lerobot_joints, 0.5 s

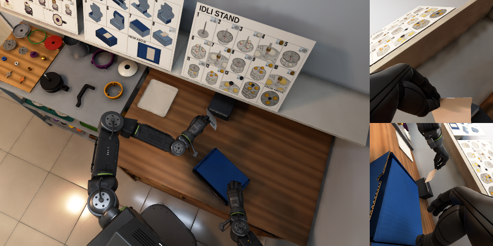R joints 99 55 -125 131 -4 -32 68, 476 -91 932, 53 12 -84, 40 84 37, 43, tips 12 12 105, 17 66 106, 4 68 106, -11 66 102, -22 67 93. L joints 81 53 -108 114 157 68 -68, 615 203 978, 78 3 -62, -62 -3 -78, 0, tips 12 -34 104, 18 -42 105, 3 -47 105, -11 -39 102, -23 -41 92. Torso joints 705. Base. Camera 223 -40 2122, 25 26 -93, 71 -71 0
{"right_j1.pos": 98.6, "right_j2.pos": 55.1, "right_j3.pos": -125.3, "right_j4.pos": 130.7, "right_j5.pos": -4.5, "right_j6.pos": -32.2, "right_j7.pos": 68.1, "right_grip.pos": 53, "right_thumb_x.pos": 12.4, "right_thumb_y.pos": 12.0, "right_thumb_z.pos": 105.1, "right_index_x.pos": 17.4, "right_index_y.pos": 66.4, "right_index_z.pos": 105.8, "right_middle_x.pos": 3.7, "right_middle_y.pos": 68.0, "right_middle_z.pos": 105.6, "right_ring_x.pos": -10.7, "right_ring_y.pos": 65.9, "right_ring_z.pos": 102.3, "right_little_x.pos": -22.3, "right_little_y.pos": 67.5, "right_little_z.pos": 93.3, "left_j1.pos": 80.7, "left_j2.pos": 53.1, "left_j3.pos": -107.8, "left_j4.pos": 113.7, "left_j5.pos": 156.8, "left_j6.pos": 67.9, "left_j7.pos": -68.4, "left_grip.pos": 0, "left_thumb_x.pos": 11.7, "left_thumb_y.pos": -33.7, "left_thumb_z.pos": 103.7, "left_index_x.pos": 17.6, "left_index_y.pos": -41.6, "left_index_z.pos": 104.6, "left_middle_x.pos": 3.1, "left_middle_y.pos": -46.6, "left_middle_z.pos": 104.7, "left_ring_x.pos": -10.5, "left_ring_y.pos": -39.0, "left_ring_z.pos": 102.2, "left_little_x.pos": -22.7, "left_little_y.pos": -40.8, "left_little_z.pos": 91.6, "t1.pos": 704.8, "forward.pos": 0.0, "left.pos": 0.0, "turn_left.pos": 0.0}

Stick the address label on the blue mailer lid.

{"right_j1.pos": 95.4, "right_j2.pos": 57.6, "right_j3.pos": -122.4, "right_j4.pos": 121.4, "right_j5.pos": -9.7, "right_j6.pos": -20.8, "right_j7.pos": 68.3, "right_grip.pos": 19, "right_thumb_x.pos": 12.4, "right_thumb_y.pos": 25.3, "right_thumb_z.pos": 104.5, "right_index_x.pos": 17.4, "right_index_y.pos": 51.8, "right_index_z.pos": 104.9, "right_middle_x.pos": 3.7, "right_middle_y.pos": 52.8, "right_middle_z.pos": 105.0, "right_ring_x.pos": -10.6, "right_ring_y.pos": 53.2, "right_ring_z.pos": 102.3, "right_little_x.pos": -23.2, "right_little_y.pos": 54.0, "right_little_z.pos": 91.7, "left_j1.pos": 81.6, "left_j2.pos": 62.1, "left_j3.pos": -109.7, "left_j4.pos": 130.6, "left_j5.pos": 147.2, "left_j6.pos": 55.2, "left_j7.pos": -69.1, "left_grip.pos": 0, "left_thumb_x.pos": 13.0, "left_thumb_y.pos": -39.1, "left_thumb_z.pos": 102.0, "left_index_x.pos": 16.8, "left_index_y.pos": -36.6, "left_index_z.pos": 102.6, "left_middle_x.pos": 3.1, "left_middle_y.pos": -45.4, "left_middle_z.pos": 104.1, "left_ring_x.pos": -10.5, "left_ring_y.pos": -38.9, "left_ring_z.pos": 102.2, "left_little_x.pos": -22.7, "left_little_y.pos": -41.3, "left_little_z.pos": 91.6, "t1.pos": 704.7, "forward.pos": -0.2, "left.pos": 0.0, "turn_left.pos": 0.0}
